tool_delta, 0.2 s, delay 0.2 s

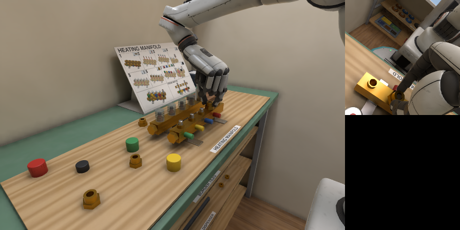R 130 228 631, 1 100 1, 82 0 -57, 7, tips 22 47 176, 22 86 178, 10 64 89, -14 60 80, -31 59 72. Base. Camera 321, -1 41 91, 100 2 0

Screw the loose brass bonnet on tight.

R500500500499499549493t501519495i504480494m500500500r499500500l501500500 B500500500
